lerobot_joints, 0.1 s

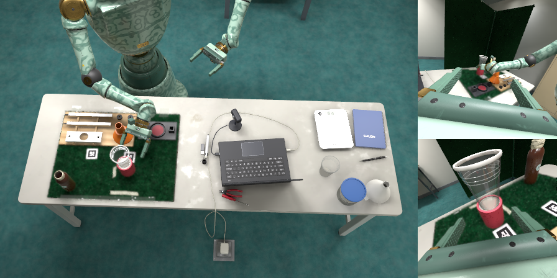R joints 42 13 -59 65 2 -103 135, 595 -258 99, 61 -68 -40, -75 -66 -2, 104. L joints 73 71 -115 107 -130 -54 35, 409 196 255, 37 -93 2, -93 -37 1, 110. Torso joints 341. Base. Camera 1413 -251 1801, -38 18 -91, 44 90 0
{"right_j1.pos": 41.5, "right_j2.pos": 13.2, "right_j3.pos": -58.8, "right_j4.pos": 64.8, "right_j5.pos": 2.0, "right_j6.pos": -102.7, "right_j7.pos": 135.2, "right_grip.pos": 94, "left_j1.pos": 73.2, "left_j2.pos": 70.7, "left_j3.pos": -115.2, "left_j4.pos": 107.1, "left_j5.pos": -130.5, "left_j6.pos": -53.8, "left_j7.pos": 34.9, "left_grip.pos": 100, "t1.pos": 341.0, "forward.pos": 0.0, "left.pos": 0.0, "turn_left.pos": 0.0}

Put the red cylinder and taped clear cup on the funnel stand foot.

{"right_j1.pos": 42.1, "right_j2.pos": 10.8, "right_j3.pos": -57.0, "right_j4.pos": 59.6, "right_j5.pos": 1.9, "right_j6.pos": -103.5, "right_j7.pos": 137.0, "right_grip.pos": 94, "left_j1.pos": 73.2, "left_j2.pos": 70.8, "left_j3.pos": -115.2, "left_j4.pos": 107.2, "left_j5.pos": -130.5, "left_j6.pos": -53.7, "left_j7.pos": 34.9, "left_grip.pos": 100, "t1.pos": 341.0, "forward.pos": 0.0, "left.pos": 0.1, "turn_left.pos": 0.0}
